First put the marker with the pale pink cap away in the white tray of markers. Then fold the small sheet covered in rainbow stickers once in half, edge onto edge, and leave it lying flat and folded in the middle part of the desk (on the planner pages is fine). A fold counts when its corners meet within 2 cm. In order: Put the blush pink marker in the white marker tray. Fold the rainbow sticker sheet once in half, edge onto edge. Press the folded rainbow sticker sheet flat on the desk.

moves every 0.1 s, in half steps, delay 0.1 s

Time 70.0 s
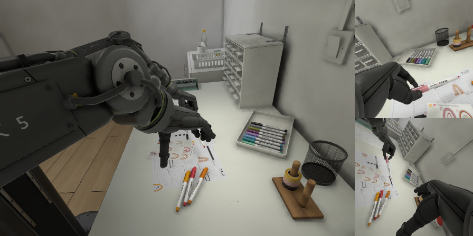C530 R498557318504600504572495569080t513490603i518589604m503590605r489590602l476588586e437514238 L507584395515594470404506472002t514472604i514450605m506463555r492465549l482466544e434524461

L628446549512476476500t501489496i501512496m500499498
L628446549513476474500t500492497i502509497r500500499
L628446549513476474500t499493497e549490452
L626448548513474474500t498501502i500499502m500501509r500502508l500502507e550494449
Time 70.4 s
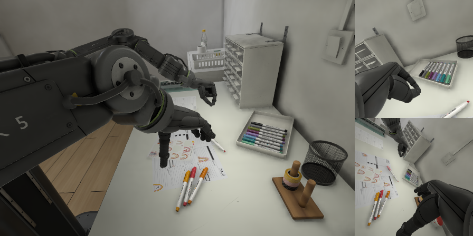C530 R498557318504600504572495569080t513490603i518589604m503590605r489590602l476588586e437514238 L528576402529593479410519462000t515465603i515457604m506462553r491464548l482465543e440522456

L629446547511474474500i499500502r500502508e554492439
L629446547511476474500t499500502i499501501
L606454539510480478500t500497500
L568470525t500493498i501508497l501500500
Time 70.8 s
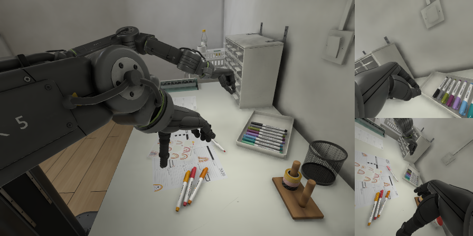C530 R498557318504600504572495569080t513490603i518589604m503590605r489590602l476588586e437513238 L548568410543590488418532452000t513467605i514456606m506463562r491466555l482467550e448521447

Lt501488495i502513495m500500498r500500498l501500498
Lt500494498i501507498m500500497
Lr500500497
Lt500496498i501505498m500500497l500500498
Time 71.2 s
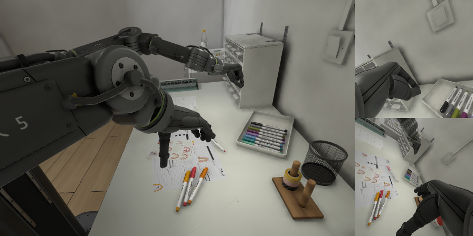C530 R497557318504600504572495569080t513490603i518589604m503590605r489590602l476588586e437513238 L555566412547588492422537450000t513466604i514457605m506463560r491466554l482467548e451521443

Lr500500498
R498496500 L487492493497502503500t500496499i501503499
R494490500 L458478479489506512500t500503500i500496501m500501501r500500501l500500501
R492482500 L429464464483510520500t500512500i499486501m500501504
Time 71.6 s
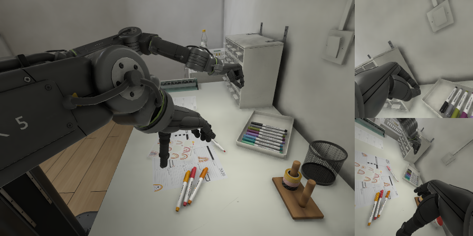C530 R498557317503600504572495569080t513490603i518589604m503590605r489590602l476588586e437513238 L554566412547588492422537450000t512466604i514457605m506463557r491466552l482467547e451521443

R489478501 L409454452477512525500t500516500i498480501m500500505l500500502
R490476500 L400450446474514529500t500514500i499485499r500500502e463466534
R490478500 L399450444474514531500i499492499l500500501e462462530
R490478500 L397450443473516532500t500503500r500500502l500500501
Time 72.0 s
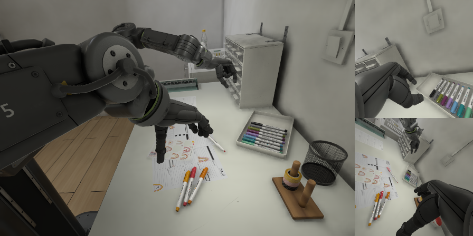C530 R496554318504600504572495569080t513490603i518589604m503590605r489590602l476588586e436513237 L541559405535591479415521451017t512481604i513440606m506463562r491466554l482467549e446517448

R490478500 L397450441473516532500i499500500
R490478500 L407456450476514529500
L435468465i500501500
L464482481
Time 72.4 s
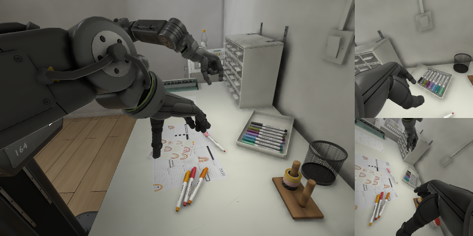C530 R495551318504600504572495569080t513490603i518589604m503590605r489590602l476588586e435512237 L526552396519592464410501456019t512483604i512439605m506463563r491466555l482467550e440512453

Lt500499500
hold
hold
hold
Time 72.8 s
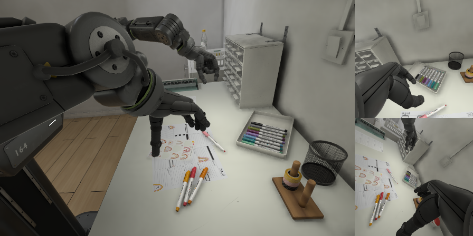C530 R495550318504600504572495569080t513490603i518589604m503590605r489590602l476588586e435511237 L523551394515591462410497457018t512482604i513439605m506463563r491466555l482467550e439512453

R498500500
R498506500e501506502 L498506500e502506499
R498518500e501518502 L498518500e502518499
R498532500e501532502 L498534500e502534499
R498548501e501546502 L498546500e502546499
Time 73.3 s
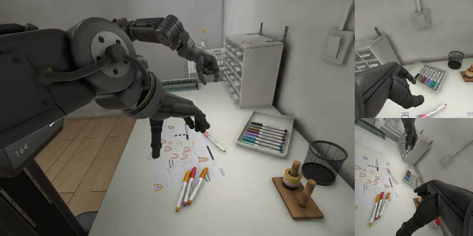C530 R495552317504600504572495569080t513490603i518589604m503590605r489590602l476588586e435512237 L523552394515591462410497457018t512482604i513439605m506463563r491466555l482467550e439513453

R498560501e502558500 L498560500e502558499
R498568500e504564501 L498568500e502564499
R498566500e502564500 L498566500e502564499
R498566500e502564500 L498564500e502564499
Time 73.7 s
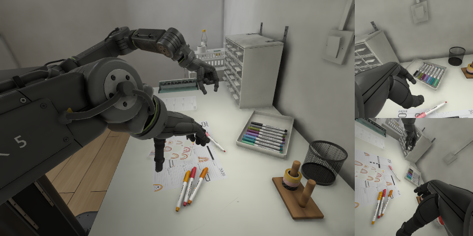C530 R495561318504600504572495569080t513490603i518589604m503590605r489590602l476588586e435520237 L523562394515591462410497457018t512482604i513439605m506463563r491466555l482467550e439520453

R498562500e502562500 L498560500e502562499
R498558500e502560500 L498556500e502560499
R498556500e502558500 L498556501e502558499
R498554500e502556500 L498554501e502556499
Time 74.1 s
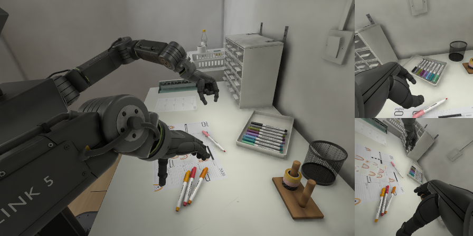C530 R495571318504600504572495569080t513490603i518589604m503590605r489590602l476588586e435529237 L523571394515591462410497457018t512482604i513439605m506463563r491466555l482467550e439530453

R498552500e502554500 L496552501e502554499
R498550500e502552500 L496550499e502552499
R498548500e501552502 L498548500e502550499
R498550500e501554502 L498550500e503552497
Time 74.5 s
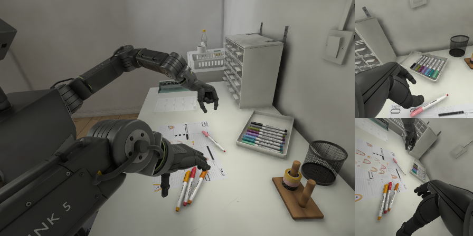C530 R495579318504600504572495569080t513490603i518589604m503590605r489590602l476588586e435538237 L523580394515591462410497457018t512482604i513439605m506463563r491466555l482467550e439539454

R498554500e501556502 L498554500e503556497
R498556500e501558502 L498556500e502560499
R498556501e502558500 L498556500e502560499
R498554501e502558500 L498554500e502558499
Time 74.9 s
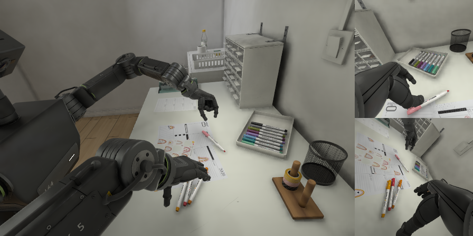C530 R495588318504600504572495569080t513490603i518589604m503590605r489590602l476588586e435546237 L523588394515591462410497457018t512482604i513439605m506463563r491466555l482467550e439547454

R498554500e502558500 L498554500e502556499
R498550500e501554502 L498550500e500554498
R498542500e500550502 L498542500e501550496
R498528500e500536502 L498528500e501536496
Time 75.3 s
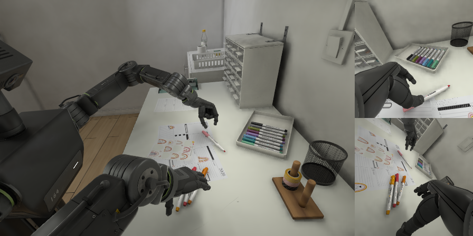C530 R495596318504600504572495569080t513490603i518589604m503590605r489590602l476588586e435555237 L523597394515591462410497457018t512482604i513439605m506463563r491466555l482467550e439556454

hold
hold
hold
hold
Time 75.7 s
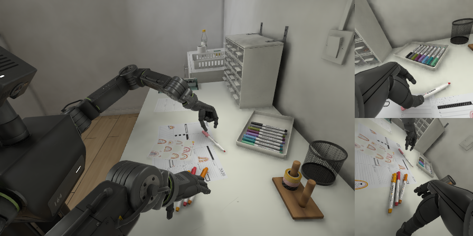C530 R495599318504600504572495569080t513490603i518589604m503590605r489590602l476588586e435559237 L523599394515591462410497457018t512482604i513439605m506463563r491466555l482467550e439560453

L498534501
L498562501500502502500
L498572501
L496560501
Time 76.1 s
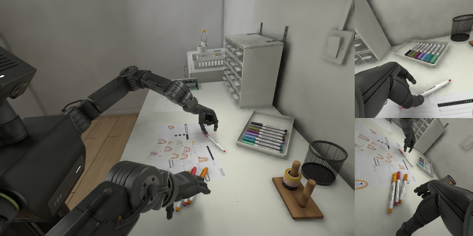C530 R495599317504600504572495569080t513490603i518589604m503590605r489590602l476588586e435559237 L522605394514591462409497458018t512482604i513439605m506463563r491466555l482467550e439562454

L496538501
hold
L498508500
hold
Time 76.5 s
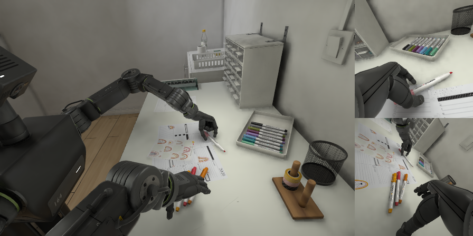C530 R495599318504600504572495569080t513490603i518589604m503590605r489590602l476588586e435559237 L522611394514591462409496458018t512482604i513440605m506463563r491466555l482467550e440565454

hold
Lt500495500i500505500
hold
Lt500495500i500505500
Lt500496500i500506500
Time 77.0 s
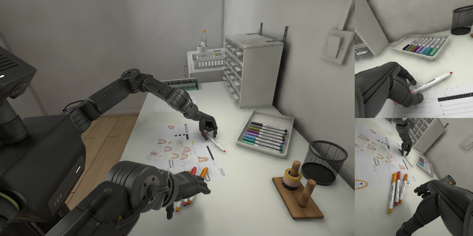C530 R495599318504600504572495569080t513490603i518589604m503590605r489590602l476588586e435560237 L522611394514591462409496458013t513478604i513442606m506463563r491466555l482467550e440565454

Lt500496500i500506500
Lt500496500i500507500
Lt500496500i501507500
Lt500496500i501507499
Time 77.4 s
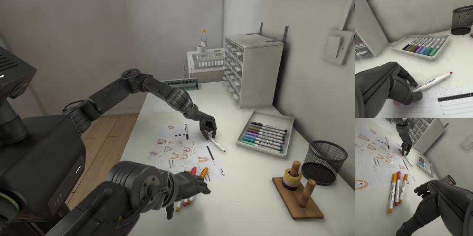C530 R495599318504600504572495569080t513490603i518589604m503590605r489590602l476588586e435560237 L522611394514591462409496458006t513473604i513447606m506463563r491466555l482467550e440565454

Lt500496500i501508499
Lt500499500
Lt500495498i501507498m500500499
Lt501489497i502512496m500500497r500500498l501500498
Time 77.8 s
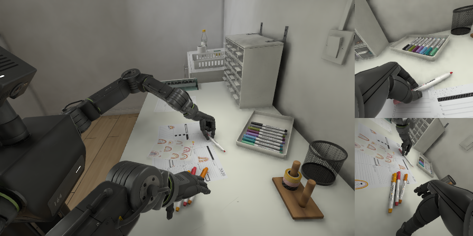C530 R495599318504600504572495569080t513490603i518589604m503590605r489590602l476588586e435560237 L522611394514591462409496458002t513473605i513452606m506463563r491466555l482467550e440565454

Lt501487496i502513495
Lm500500497r500500497
Lm500500497l501500498
Lr500500498
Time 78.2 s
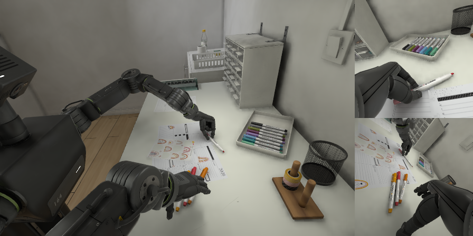C530 R495599318504600504572495569080t513490603i518589604m503590605r489590602l476588586e435560237 L522611394514591462409496458001t513472605i513453606m506463559r492466553l482467547e440565454

Lm500500497r500500498l500500498
hold
Lm500500497r500500498l500500498
hold
Lm500500498r500500498l500499498
hold
Lm500499498r500499498
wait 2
L500482500
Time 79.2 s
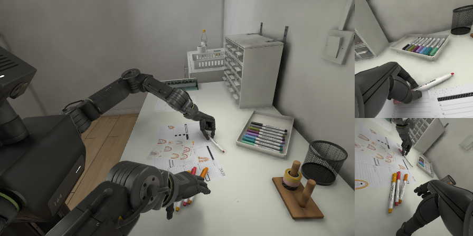C530 R495599318504600504572495569080t513490603i518589604m503590605r489590602l476588586e435560237 L522611394514591462409496458001t513472605i513453606m506462553r492466548l482466543e440565454

L504460501
L515428506501498496500t501490497i502510496r500499499l500499499e500470490
L531410510504498493500t501493498i501507498m500501501r500499500l500499500
L561420519509494482500t501494498i501506498m500501502r500499501l500500501
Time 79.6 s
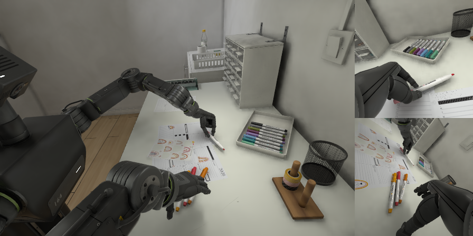C530 R495599318504600504572495569080t513490603i518589604m503590605r489590602l476588586e435560237 L523607395514591462409496458002t512472605i513453606m506462553r492466548l482466543e440563454

L590448529513492472500m500501503r500500502
L611476536517490463500l501501502
L622494541520488460500t501492498i502508497e544510455
L626502542521488456500t501491498i502509497e547520452
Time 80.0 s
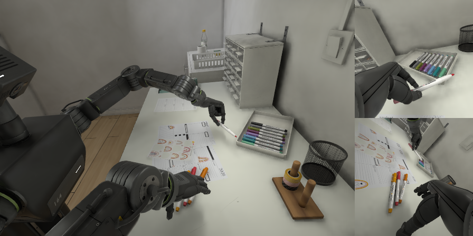C530 R495599317504600504572495569080t513490603i518589604m503590605r489590602l476588586e435559237 L535597398526591468411509455002t512472605i513453606m506463555r492465549l482466544e443561450

L628504542522488454500t501490497i501510496m500500499r500499499l500499499e551524445
L628506542522488454500t501489497i501511496m500500498
L630506543522488454500t501488496i501512495r500499498
L630508543522486454500i502512496m500499498l500499499
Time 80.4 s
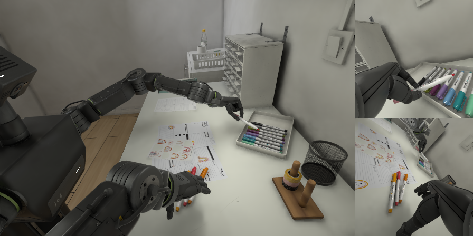C530 R495599318504600504572495569080t513490603i518589604m503590605r489590602l476588586e435559237 L556597405547586480419533452001t512472605i513453606m506463555r492464549l482466544e451564442

L626512542521488456500t502488496
L607522535517490465500
L582532527512494476500
L551528517
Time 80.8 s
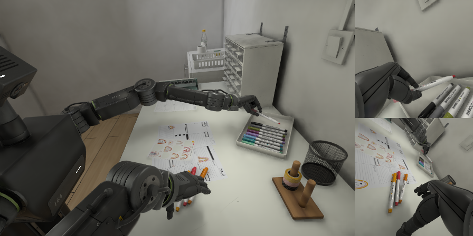C530 R495599317504600504572495569080t513490603i518589604m503590605r489590602l476588586e435559237 L577598412565575492431555452001t512471604i513453606m506462553r492464548l482465543e460573428

hold
hold
Lt501491497i502511496r499500499
Lt501494498i501508497r499500500
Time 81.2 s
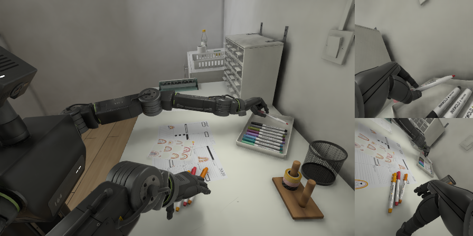C530 R495599317504600504572495569080t513490603i518589604m503590605r489590602l476588586e435559237 L584601414569572495435560453001t512471604i513453606m506462553r492464548l482465543e464579419

Lt501495499i501507498m500501502r500501501l500501501
L496502501500498500500i501506498m500501503r500501502
L498514501499488498500r500501502l501501502
L498526501495480495500r500500502
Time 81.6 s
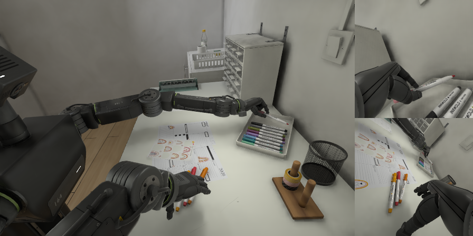C530 R495599317504600504572495569080t513490603i518589604m503590605r489590602l476588586e435559237 L584602414570571495435560453002t512472605i513453606m506463554r492465548l482465544e464579418

L498536500495480495500
L496536499497486497500
L496528501
hold
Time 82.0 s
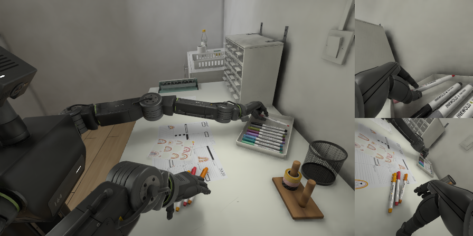C530 R495599317504600504572495569080t513490603i518589604m503590605r489590602l476588586e435559237 L584606415571570500441560446001t513472605i513453606m506463556r492465550l482466545e465582415

hold
hold
hold
hold
